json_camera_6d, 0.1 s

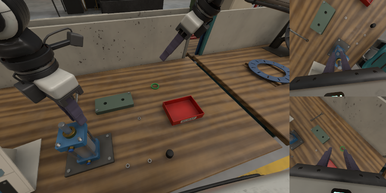R 89 -171 476, -42 38 83, 55 -62 56, 50. L -193 62 344, 0 67 74, 87 37 -34, 21. Base. Camera 499, 0 -67 -74
{"right": {"position": [0.089, -0.171, 0.476], "rotation": [-0.726, -0.686, -0.052, 0.546, -0.621, 0.562], "gripper": 0.050}, "left": {"position": [-0.193, 0.062, 0.344], "rotation": [0.499, -0.645, 0.579, 0.867, 0.368, -0.336], "gripper": 0.021}, "base": [0.000, 0.000, 0.000]}

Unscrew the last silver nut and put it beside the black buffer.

{"right": {"position": [0.089, -0.171, 0.475], "rotation": [-0.726, -0.686, -0.052, 0.546, -0.621, 0.562], "gripper": 0.050}, "left": {"position": [-0.193, 0.062, 0.344], "rotation": [0.833, -0.412, 0.369, 0.553, 0.616, -0.561], "gripper": 0.021}, "base": [0.000, 0.000, 0.000]}
